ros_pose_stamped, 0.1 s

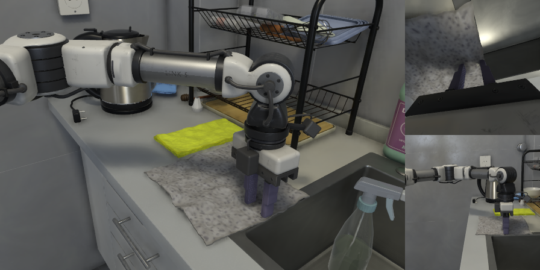R 596 -400 15, -2 -1 -100, -75 -66 2, 34. Camera 125 -369 379, 88 13 -45, 15 -99 1
pose: {position: {x: 0.5964, y: -0.4002, z: 0.0155}, orientation: {x: 0.911, y: -0.412, z: -0.006, w: 0.007}}
gripper: {position: 0.0336}

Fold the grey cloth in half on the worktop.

pose: {position: {x: 0.5963, y: -0.4003, z: 0.0118}, orientation: {x: 0.911, y: -0.412, z: -0.006, w: 0.007}}
